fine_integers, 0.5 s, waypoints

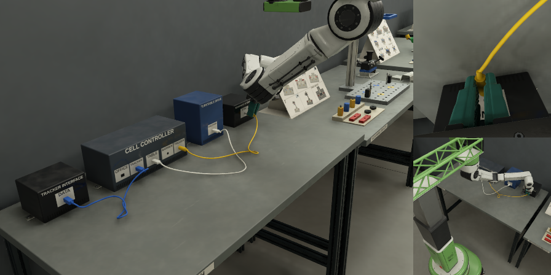R 865 -306 54, 34 0 -94, -1 100 0, 12. Base. Camera -87 1056 629, 62 -69 -38, -76 -65 -5
86517,-30627,5447,-141,27969,7,1212,0,0,0

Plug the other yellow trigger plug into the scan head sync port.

89076,-30535,5447,-214,27882,71,0,1,-67,0
